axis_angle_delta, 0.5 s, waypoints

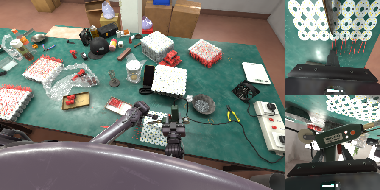R 438 -99 891, 97 4 -23, -11 95 -30, 54. L 404 110 772, 2 16 -99, -100 9 0, 0. Base. Head 12 58. Camera 122 14 1567, 52 11 -85, 21 -98 0

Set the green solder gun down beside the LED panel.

right position: 0.6 -3.6 -0.8; rotation: 0.39 0.76 -0.53 13.3; gripper: 4.5
left position: -0.1 0.0 0.5
base: 0.0 0.0 0.0
head: -0.1 0.0
